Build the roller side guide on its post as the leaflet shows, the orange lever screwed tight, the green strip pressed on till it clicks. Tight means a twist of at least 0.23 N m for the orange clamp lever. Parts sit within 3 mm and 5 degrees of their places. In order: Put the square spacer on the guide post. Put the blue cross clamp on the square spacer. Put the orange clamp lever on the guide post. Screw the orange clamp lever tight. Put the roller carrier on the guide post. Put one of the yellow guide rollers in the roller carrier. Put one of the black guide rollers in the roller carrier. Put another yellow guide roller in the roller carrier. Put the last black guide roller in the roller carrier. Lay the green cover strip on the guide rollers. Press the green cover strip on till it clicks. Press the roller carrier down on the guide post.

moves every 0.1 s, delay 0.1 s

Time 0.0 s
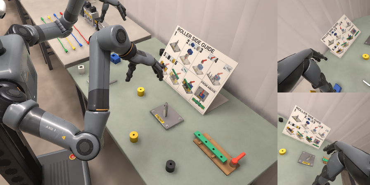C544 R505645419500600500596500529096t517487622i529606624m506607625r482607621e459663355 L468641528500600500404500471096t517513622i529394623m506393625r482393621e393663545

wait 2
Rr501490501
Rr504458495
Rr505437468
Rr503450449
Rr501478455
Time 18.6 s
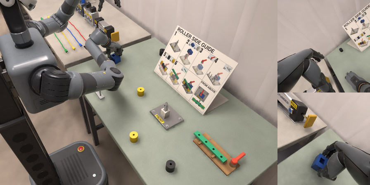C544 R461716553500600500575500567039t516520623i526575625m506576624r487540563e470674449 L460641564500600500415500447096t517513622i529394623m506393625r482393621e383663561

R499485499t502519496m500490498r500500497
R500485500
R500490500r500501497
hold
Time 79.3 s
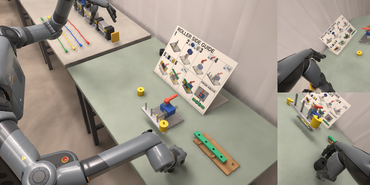C544 R533716366500600500569500573050t517515624i527582625m506581625r487540566e432661324 L455640523500600500404500470096t517513622i529394623m506393625r482393621e380662540

Rt500510500i499488500m500488500
Rt500510500i499494500m500495500
Rt500499500m500499500
R500498500t501504499i500497499m500498499r500500499
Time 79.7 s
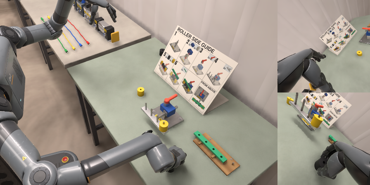C544 R533716366500600500569500573030t517523624i526570625m506569625r487540567e433661324 L455640524500600500404500470096t517513622i529394623m506393625r482393621e380662540

R500496500t501509497i500494498m500495498r500500497
R500492500t501514497i499493498m500494498
R499488500t501513497r500500497
R499486500t501513497i499492498m500494498r500500497
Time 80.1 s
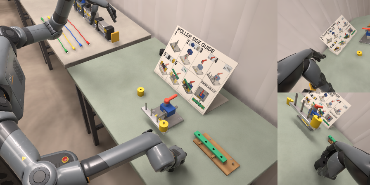C544 R533715366500600500569500573029t517523623i526570625m506569624r487540564e432661324 L455641523500600500404500470096t517513622i529394623m506393625r482393621e380662540

R499486500r500500497
R500491500r500500497
hold
Rt502513497r500501497
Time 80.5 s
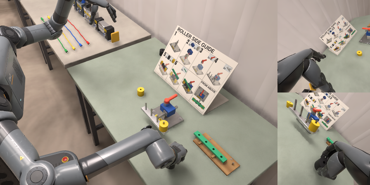C544 R533710366500600500569500573029t516524623i526569625m506568624r487540561e432659323 L455640523500600500404500470096t517513622i529394623m506393625r482393621e380662540

hold
R499496502
R498480507500501499500r500501499
R497462513499502499500
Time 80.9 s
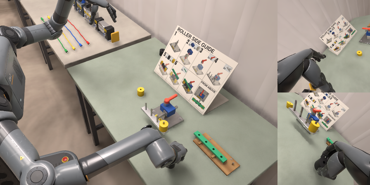C544 R532708367500600500569500573029t517524623i526569625m506568624r487541558e432659323 L455640523500600500404500470096t517513622i529394623m506393625r482393621e380662540

R494453517499503500500
R493452519500504500500
R492456522501504500500
R491461528501504500500
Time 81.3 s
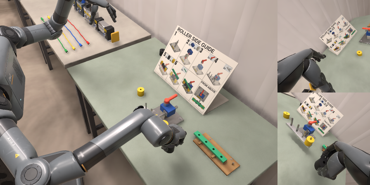C544 R530689374501600500572500569029t517524623i526569625m506568624r487542557e432653321 L455640524500600500404500470096t517513622i529394623m506393625r482393621e380662540

R490468535500505500500e507489505
R489476541500506500500e509493508
R488486545500507500500e511499511
R487495547500507500500
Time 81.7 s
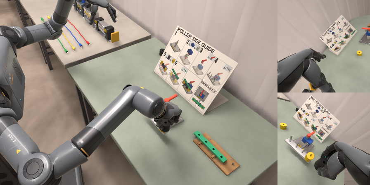C544 R526676390501600500578499563029t517524623i526569625m506568624r487542557e435648323 L455640523500600500404500470096t517513622i529394623m506393625r482393621e380662540

R487502546501506499500
R488507543501506499500
R492513530
R497516516500501500500
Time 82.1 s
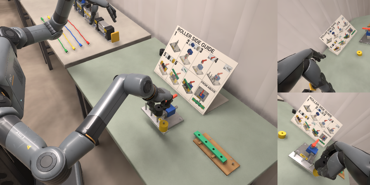C544 R520678409502600500583499555029t517524623i526569625m506568624r487542557e440651329 L455640524500600500404500470096t517513622i529394623m506393625r482393621e380663540

R500513505
R501508500
R500504499
hold
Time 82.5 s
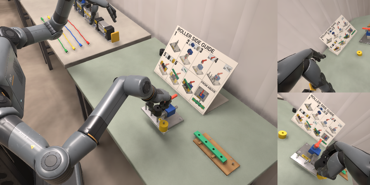C544 R520683411502600500584499555029t517524623i526569625m506568624r487542557e441654331 L455640523500600500404500470096t517513622i529394623m506393625r482393621e380663540

hold
hold
R500500499
R500500499501500499500
R500500499
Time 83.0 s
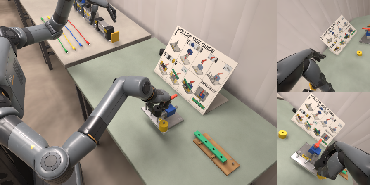C544 R520683411502600500583499555029t517524623i526569625m506568624r487542557e441654331 L455640523500600500404500470096t517513622i529394623m506393625r482393621e380663540

hold
hold
hold
R500502500
R501505500500500501500
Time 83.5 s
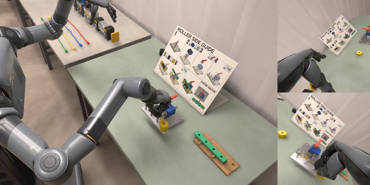C544 R521683411502600501583497555029t517524623i526569625m506568624r487542557e440654330 L455640524500600500404500470096t517513622i529394623m506393625r482393621e380663540

R501506501
R500505501
R499505500
R500505500
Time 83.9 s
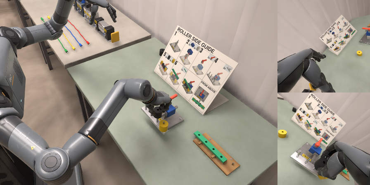C544 R521686411501600501583498555029t517524623i526569625m506568624r487542557e441655331 L455641524500600500404500470096t517513622i529394623m506393625r482393621e380663540

hold
hold
hold
hold
R499508500
